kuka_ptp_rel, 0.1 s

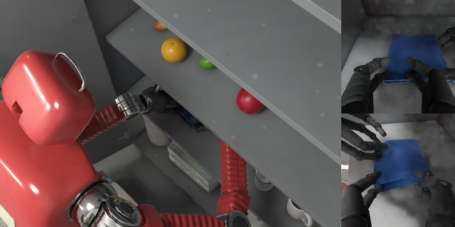R joints 59 28 -59 85 70 -51 47, 616 -17 451, 20 64 -74, 97 -21 8, 72, tips 19 -44 147, 18 44 147, -18 46 147, -18 -44 147. L joints 15 0 -21 109 -18 -56 110, 588 110 447, 76 -4 -64, -5 -100 0, 34, tips 18 25 147, 18 -25 147, -18 -26 146, -18 25 146. Torso joints 145. Camera 30 -637 2071, 27 38 -88, 72 -69 -8

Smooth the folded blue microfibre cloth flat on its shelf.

R: PTP_REL {A1 -0.21, A2 -0.18, A3 -0.16, A4 -0.35, A5 -0.49, A6 0.43, A7 -0.20}
R: GRIP(72.5)
L: GRIP(34.0)
